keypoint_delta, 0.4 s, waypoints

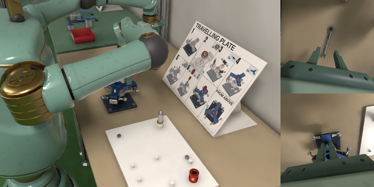R -50 555 921, 1 100 0, 44 0 -90, 13. L 44 546 1247, 0 100 -1, -86 0 -52, 44. Base. Camera 640, 0 56 83, 100 0 0

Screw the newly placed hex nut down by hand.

R499501500521499497481499501 L500500500 B500500500
